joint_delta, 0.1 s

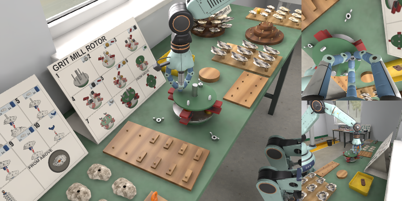R joints -24 30 83 -5 57 87, 499 221 854, 0 0 -100, 48 -88 0, 11, tips 0 -11 146, 12 7 146, -13 7 146. Torso joints 155. Base. Camera 200 930 1441, 39 -66 -65, -88 -47 -6

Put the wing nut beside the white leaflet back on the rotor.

R500503502500495500489t500510496i487496494m515493492 B500500500
